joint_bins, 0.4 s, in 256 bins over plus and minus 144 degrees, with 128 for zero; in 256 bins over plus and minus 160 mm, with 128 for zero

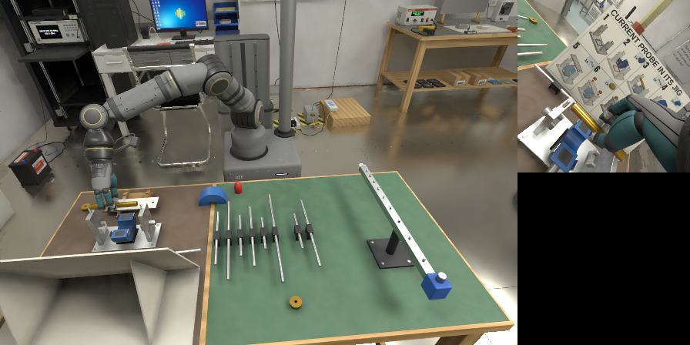R joints 23 39 -46 78 66 65 -83, 445 -365 137, 0 0 -100, 100 -1 0, 10, tips 13 27 104, 18 50 105, 3 50 105. Torso joints 487. Base. Camera 1023 -28 637, -80 5 -60, 8 100 -2

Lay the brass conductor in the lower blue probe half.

130 130 130 128 129 129 126 0 128 128 128 128 128 128 128 128 128 128 128 128 128
